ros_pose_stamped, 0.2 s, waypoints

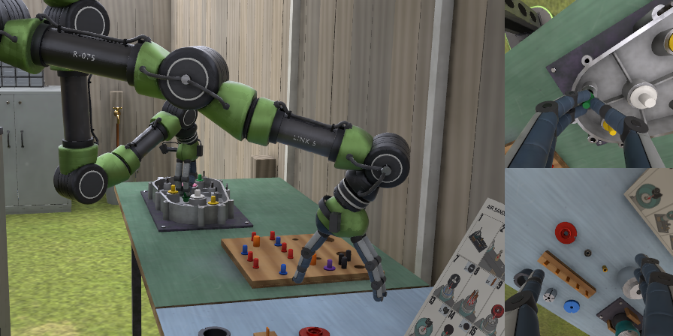R 706 -237 134, 0 -1 -100, 94 -34 0, 126, tips 0 -75 146, 12 74 147, -12 74 147. L 288 522 98, -3 -7 -100, 22 97 -7, 0, tips 0 10 145, 12 -6 147, -12 -9 146. Base. Camera 668 -1392 567, -10 97 -20, 99 11 3
right_pose: {position: {x: 0.7063, y: -0.2365, z: 0.1336}, orientation: {x: 0.818, y: 0.575, z: -0.003, w: 0.002}}
right_gripper: {position: 0.1261}
right_thumb: {thumb_x: 0.0000, thumb_y: -0.0749, thumb_z: 0.1456}
right_index: {index_x: 0.0115, index_y: 0.0736, index_z: 0.1467}
right_middle: {middle_x: -0.0115, middle_y: 0.0736, middle_z: 0.1467}
left_pose: {position: {x: 0.2884, y: 0.5219, z: 0.0980}, orientation: {x: -0.112, y: -0.993, z: 0.036, w: 0.010}}
left_gripper: {position: 0.0000}
left_thumb: {thumb_x: 0.0000, thumb_y: 0.0096, thumb_z: 0.1451}
left_index: {index_x: 0.0115, index_y: -0.0062, index_z: 0.1465}
left_middle: {middle_x: -0.0115, middle_y: -0.0086, middle_z: 0.1464}
base: {forward: 0.0000, left: 0.0000, turn_left: 0.000}

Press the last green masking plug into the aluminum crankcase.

right_pose: {position: {x: 0.7064, y: -0.2366, z: 0.1337}, orientation: {x: 0.818, y: 0.575, z: -0.003, w: 0.002}}
left_pose: {position: {x: 0.2876, y: 0.5224, z: 0.0962}, orientation: {x: -0.112, y: -0.993, z: 0.036, w: 0.009}}
left_thumb: {thumb_x: 0.0000, thumb_y: 0.0057, thumb_z: 0.1436}
left_index: {index_x: 0.0115, index_y: -0.0035, index_z: 0.1449}
left_middle: {middle_x: -0.0115, middle_y: -0.0049, middle_z: 0.1450}
